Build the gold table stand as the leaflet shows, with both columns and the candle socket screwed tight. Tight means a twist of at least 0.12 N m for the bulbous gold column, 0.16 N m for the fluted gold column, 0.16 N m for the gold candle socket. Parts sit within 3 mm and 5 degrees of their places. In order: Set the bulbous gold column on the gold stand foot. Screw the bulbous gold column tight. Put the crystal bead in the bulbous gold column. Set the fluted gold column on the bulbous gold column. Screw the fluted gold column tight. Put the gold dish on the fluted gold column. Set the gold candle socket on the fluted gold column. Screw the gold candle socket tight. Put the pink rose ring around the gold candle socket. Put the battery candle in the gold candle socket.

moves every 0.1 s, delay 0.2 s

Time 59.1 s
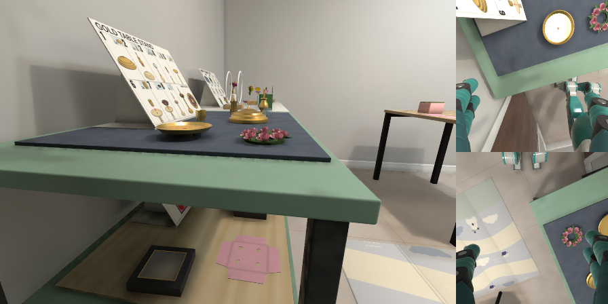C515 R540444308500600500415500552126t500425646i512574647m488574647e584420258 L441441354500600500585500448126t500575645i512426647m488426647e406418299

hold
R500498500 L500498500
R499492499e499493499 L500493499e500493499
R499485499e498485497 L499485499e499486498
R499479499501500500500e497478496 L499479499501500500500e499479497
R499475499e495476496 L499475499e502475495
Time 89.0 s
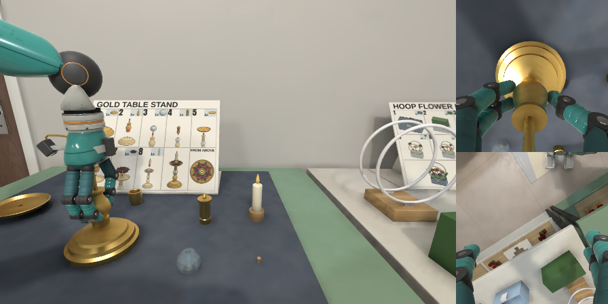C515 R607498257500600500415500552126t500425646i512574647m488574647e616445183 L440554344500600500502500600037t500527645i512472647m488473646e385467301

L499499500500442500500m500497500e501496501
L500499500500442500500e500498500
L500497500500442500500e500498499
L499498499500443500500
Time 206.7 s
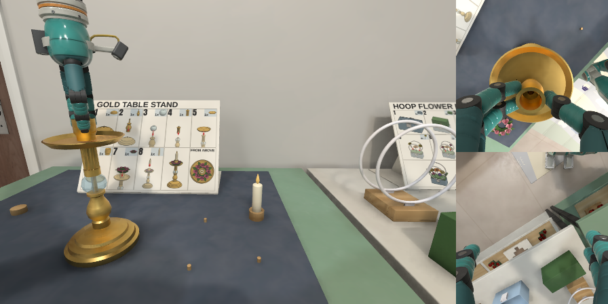C515 R607497257500600500415500552126t500425646i512574647m488574647e616445183 L440513343500600500546500411024t500521645i512479646m488480646e383454295

L499501501500556500500t500487496
L499501501500556500500
L499501501500557500500
L500501502500556500500
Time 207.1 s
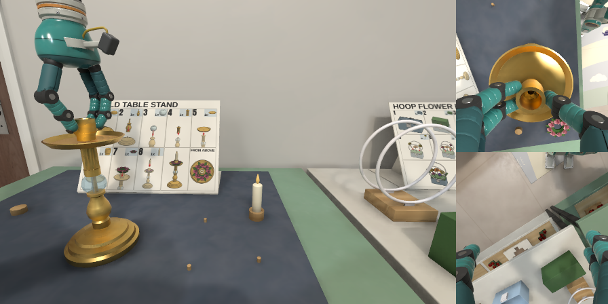C515 R607498257500600500415500552126t500425646i512574647m488574647e616445183 L440513343500600500464500407024t500521645i512479646m488480646e382455295

L500501502501556500500e501498500
L500501502501557500500i500509497m500508498e501497499
L500501502500557500500t500487496
L500501501500556500500t500488496
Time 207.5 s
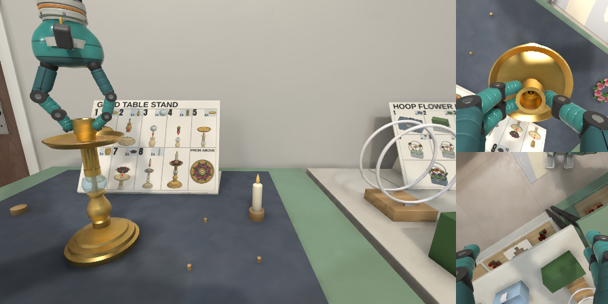C515 R607497257500600500415500552126t500425646i512574647m488574647e616445183 L440513343500600500407500463024t500521645i512479646m488480646e383455295

L501501501500557500500m500508498
L501502501500557500500
L502501501500557500500
L502501501500556500500
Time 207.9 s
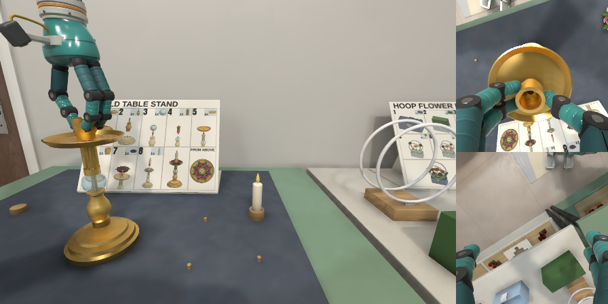C515 R607497257500600500415500552126t500425646i512574647m488574647e616445183 L440513344500600500411500545024t500521645i512479646m488479646e383454295

L501501501500556500500
L501501500500557500500
L501501500500557500500
L501501499500556500500
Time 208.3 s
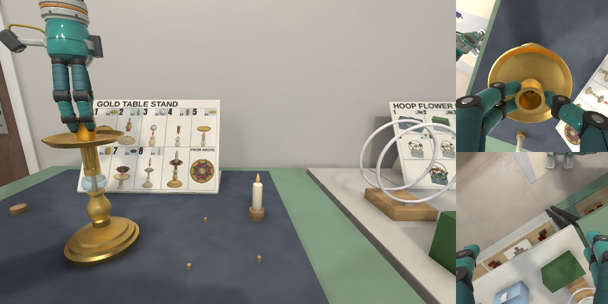C515 R607497257500600500415500552126t500425646i512574647m488574647e616445183 L440513344500600500473500596024t500521645i512479646m488479646e383455296

L501501499500556500500e500497499
L501501499500553500500t500492497i500507498m500506498
L501501500500534500500t500497499i500502499m500502499
L500502501500508500500t500501500i500499500m500499500
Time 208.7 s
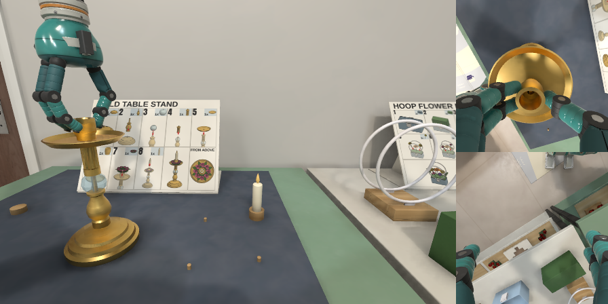C515 R607497257500600500415500552126t500425646i512574647m488574647e616445183 L440513344500600500552500585024t500521645i512479646m488479646e383455296

L500501501500477500500t500502500i500498500m500498500
L499500501500454500500t500503500i500497500m500497500
L499499501500444500500t500504500i500496500m500496500
L499499500500442500500t500507500i500493500m500493500
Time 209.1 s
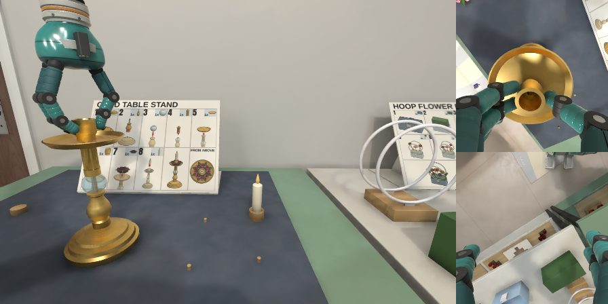C515 R607498257500600500415500552126t500425646i512574647m488574647e616445183 L440514344500600500549500587029t500523645i512477646m488477646e383455296

L500500500500443500500i500495500m500495500
L499500500500442500500
L499500499500442500500
L499500499500442500500
